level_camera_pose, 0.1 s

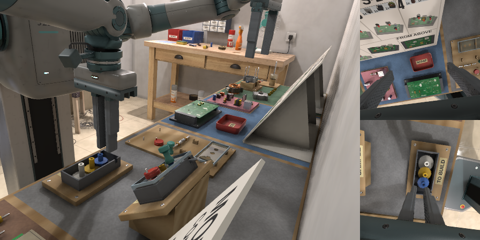R -139 269 494, 0 100 0, -85 0 52, 17. L 242 80 781, 0 100 0, -57 0 -82, 128. Camera 342, 3 38 93, 100 -8 0
R465567373500600500415500552017 L560520445500600500443500418128

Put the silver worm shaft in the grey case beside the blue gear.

R476566382500600500415500552017 L561520445
